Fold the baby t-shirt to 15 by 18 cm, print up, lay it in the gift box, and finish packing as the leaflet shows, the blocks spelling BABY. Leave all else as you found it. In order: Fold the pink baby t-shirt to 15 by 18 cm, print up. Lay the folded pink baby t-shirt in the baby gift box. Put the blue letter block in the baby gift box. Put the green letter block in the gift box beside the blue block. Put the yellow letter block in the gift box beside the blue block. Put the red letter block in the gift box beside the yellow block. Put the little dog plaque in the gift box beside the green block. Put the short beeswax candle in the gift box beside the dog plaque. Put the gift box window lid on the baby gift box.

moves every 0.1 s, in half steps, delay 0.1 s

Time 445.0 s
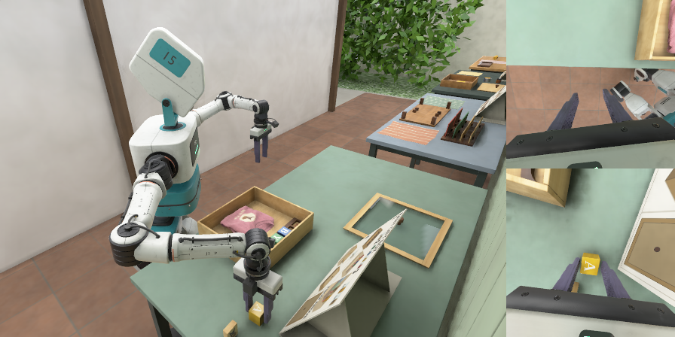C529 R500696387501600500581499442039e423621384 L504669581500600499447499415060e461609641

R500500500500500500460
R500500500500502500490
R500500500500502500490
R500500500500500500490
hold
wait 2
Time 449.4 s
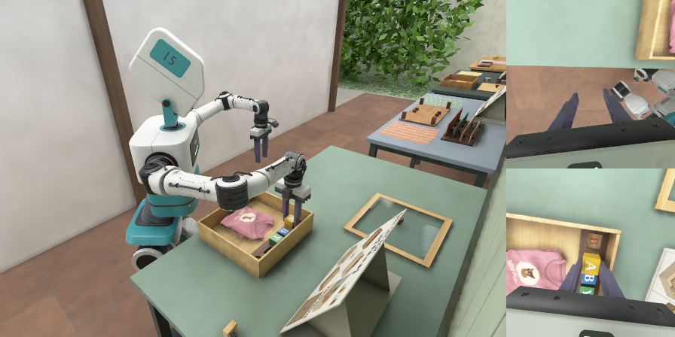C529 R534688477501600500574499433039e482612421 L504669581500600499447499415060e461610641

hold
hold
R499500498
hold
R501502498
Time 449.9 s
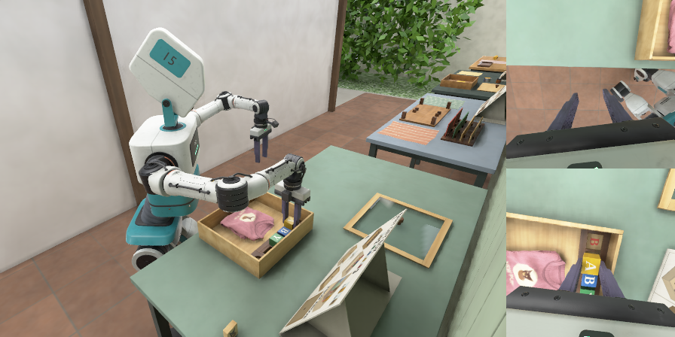C529 R533689476501600500574499433039e482613421 L504669581500600499447499415060e461610641

hold
R501504498
R501506498
R501506496
R503504497
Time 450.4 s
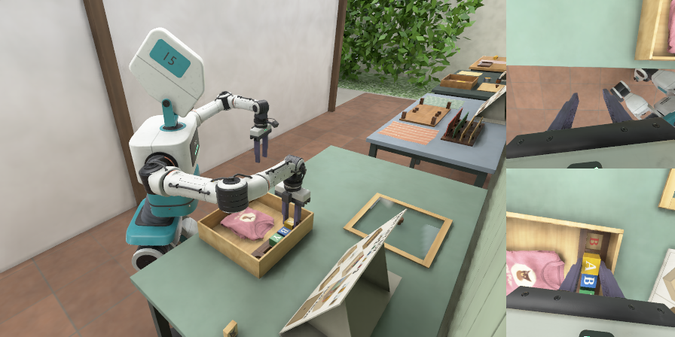C529 R534690476501600500574499433039e482613421 L504669581500600499447499415060e461610641

hold
hold
R500500500
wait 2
R500502500
R501504502
R501506502
R500506500
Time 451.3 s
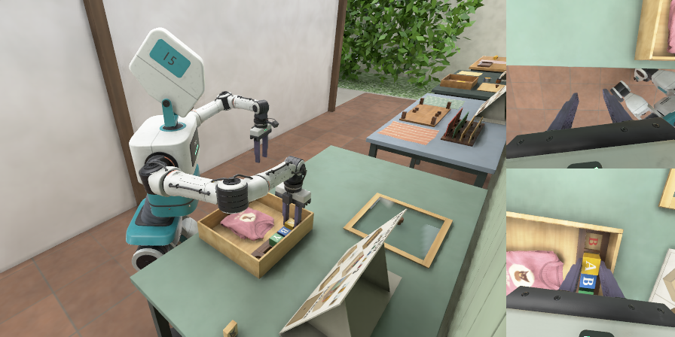C529 R534691476501600500574499433039e482614421 L504669581500600499447499415060e461610641

R500504500
R500504500
R500504500
R500506500
R500506500
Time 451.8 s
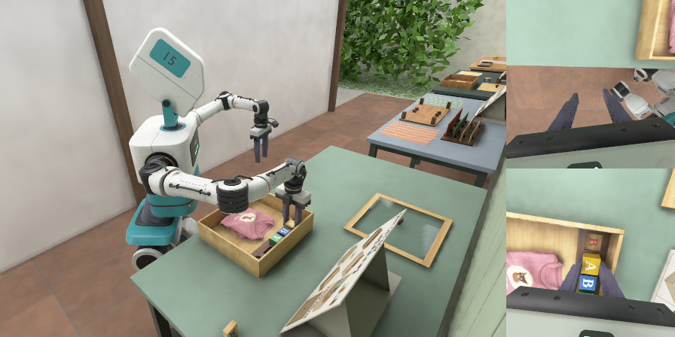C529 R534692476501600500574499433039e482615421 L504669581500600499447499415060e461610641

R500504500
R500504500
R500504500
R500504500
R500504500
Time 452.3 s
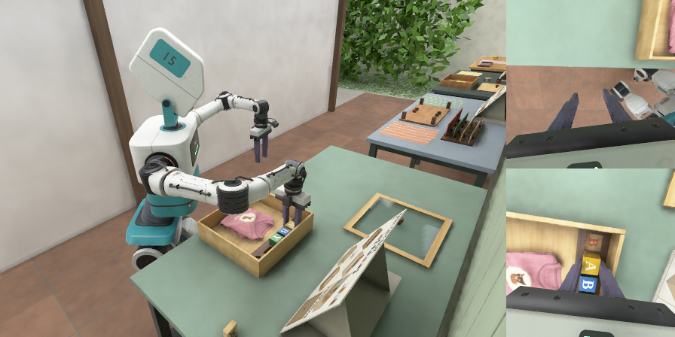C529 R534694476501600500574499433039e483615421 L504669581500600499447499415060e461610641

R500506500
R500508500
R500500500
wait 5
R500500500500500500514
R500500500500500500507
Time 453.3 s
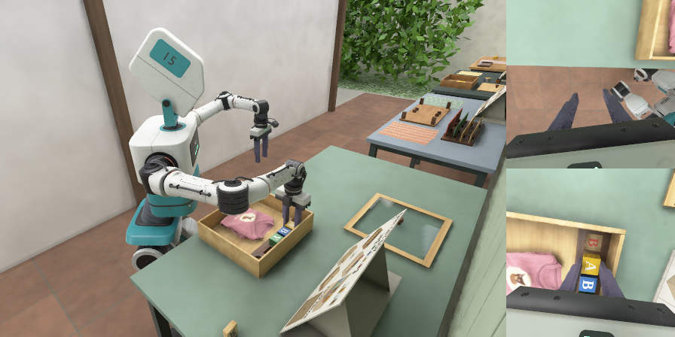C529 R534694476501600500574499433039e483615421 L504669581500600499447499415060e461610641

hold
hold
hold
hold
hold
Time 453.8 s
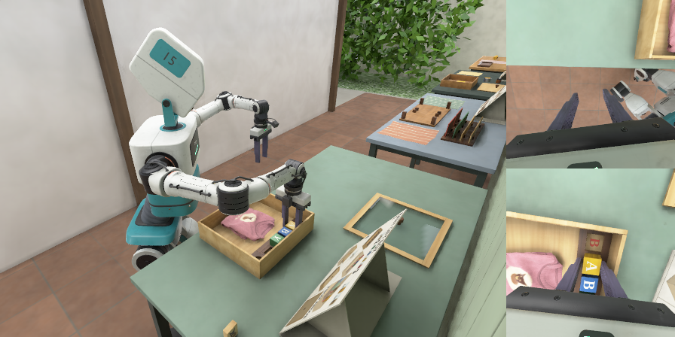C529 R534694476501600500574499433046e483615421 L504669581500600499447499415060e461610641

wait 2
R498482499
R498462499
R497440495
R493428486
R484432469
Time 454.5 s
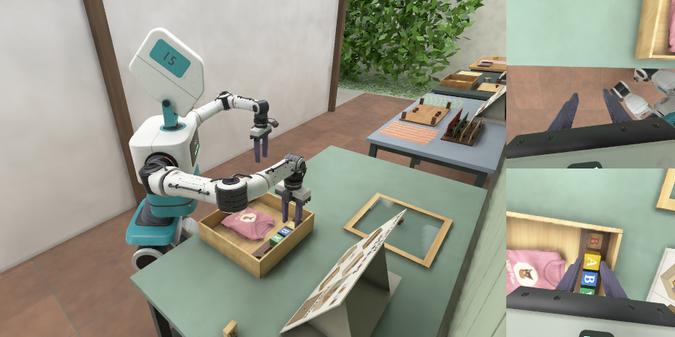C529 R534684475501600500574499433046e481611419 L504669581500600499447499415060e461610641

R476444452500500500514
R472462436501506498500e458484449
R468478427502512499500e446490440
R467490423502516499500
R467498423503516497500
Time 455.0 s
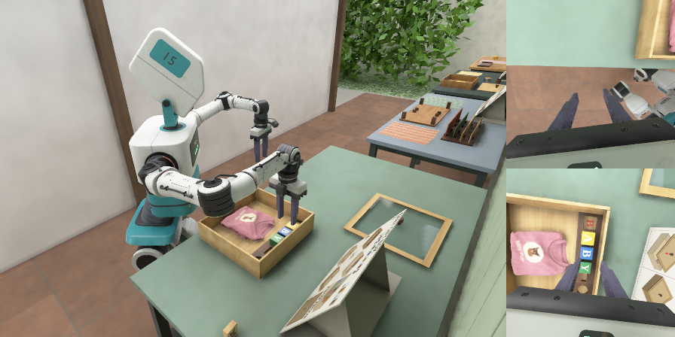C529 R526672459503600501570499428060e468608404 L504669581500600499447499415060e461610641

R469500421503516495500
R469498421503518495500
R469496421501518496500
R469496423501518496500
R467496421503518497500
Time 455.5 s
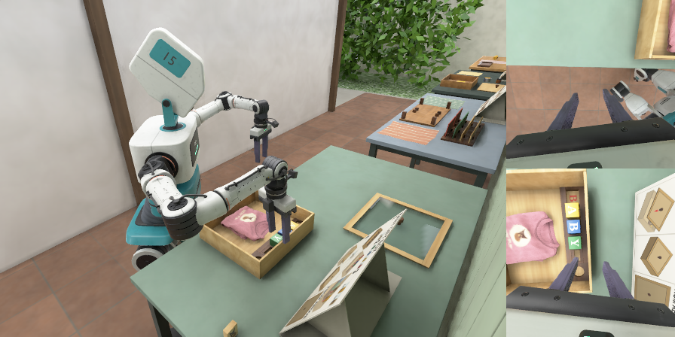C529 R517671437509600503557498418060e448613390 L504669581500600499447499415060e461610641

R467496416503518497500
R468496417503518495500
R472498420503518495500
R474498420501518496500
R472500420501518496500
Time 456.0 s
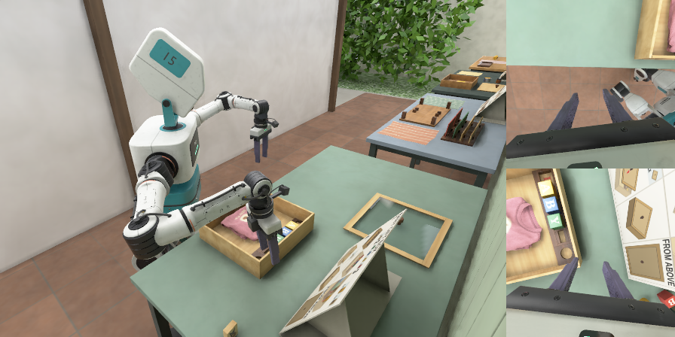C529 R508670414515599505541498409060e427619384 L504669581500600499447499415060e461610641

R469500421503518497500
R469500421503518495500
R471498422502518494500
R476498421502518494500e458520501
R489500418502520494500e474518503
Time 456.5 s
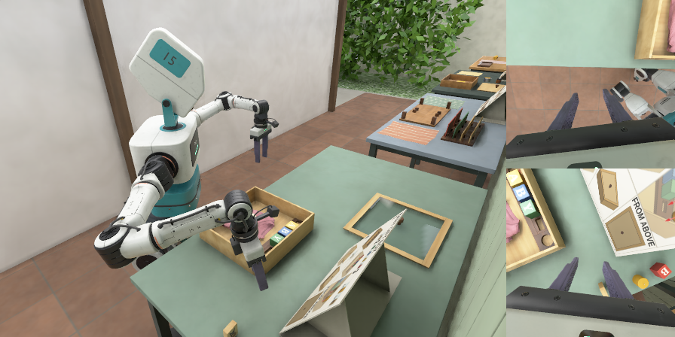C529 R500670391521598505525499403060e412624383 L504669581500600499447499415060e461610641

R502502416500522494500
R508502415498524491500
R511504414498526491500
R513502412498524491500
R515502413498524491500
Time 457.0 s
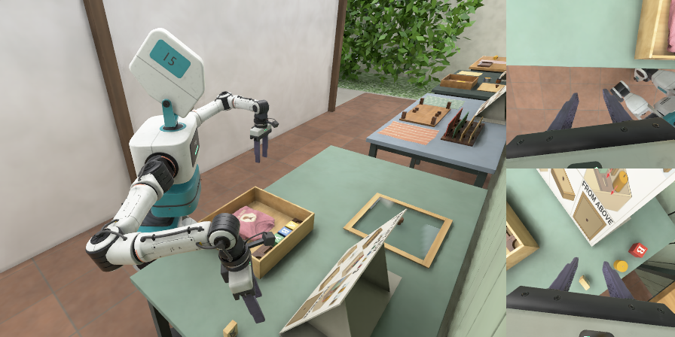C529 R501670367528596500502499400060e410625384 L504669581500600499447499415060e461610641

R513502412499526489500
R513502412499526489500
R516506417499524489500
R522514425498522491500
R533530445497516495500
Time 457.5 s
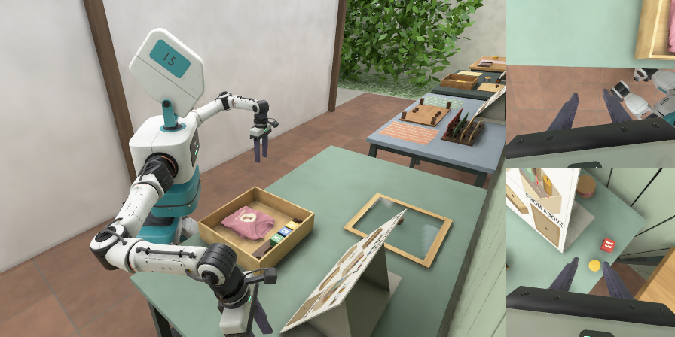C529 R505672341536593492477501403060e415623383 L504669581500600499447499415060e461610641

R544542466
R544542483
R533534492
R519518497
hold
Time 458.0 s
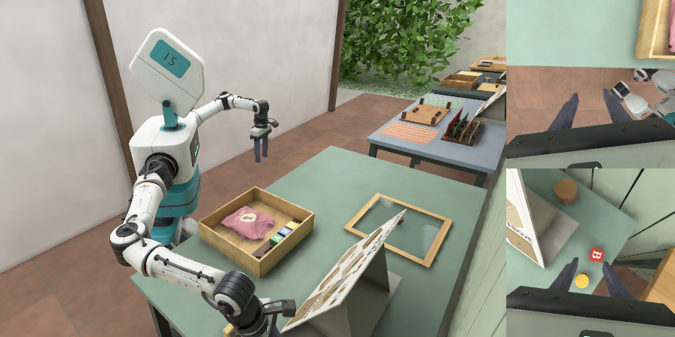C529 R513681336537593490474500403060e425621384 L504669581500600499447499415060e461610641

hold
hold
R503506497500504500503
R507512489502510501500
R509518482501514502500
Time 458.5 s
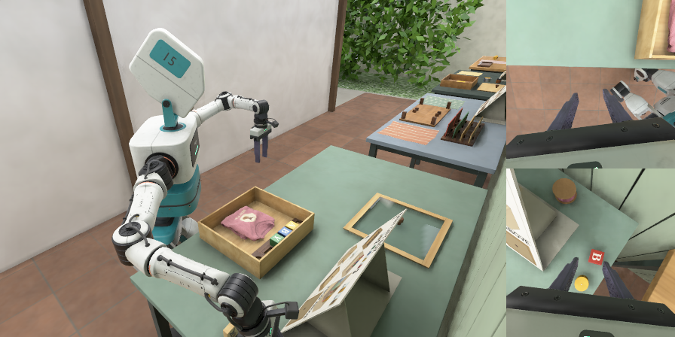C529 R514682335536592489472500404060e427621384 L504669581500600499447499415060e461610641

R512522480501516504493e533492507
R512528485501512504500e533492509
R513532489499506502500e527498507
R510534492e521504508
R512532495e519506505
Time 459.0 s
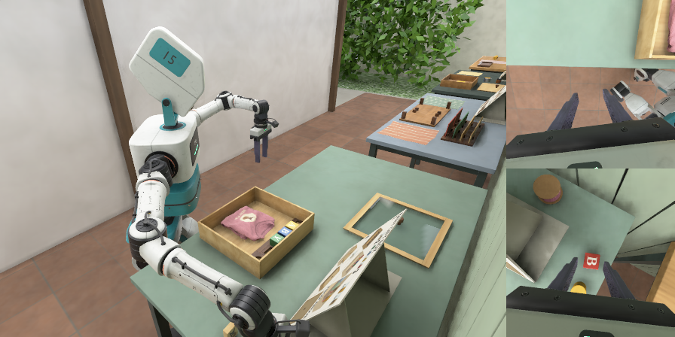C529 R517690331533594487463500407053e435620386 L504669581500600499447499415060e461609641

R509526496e515504504
R507518498e510502503
Re504502501
hold
hold
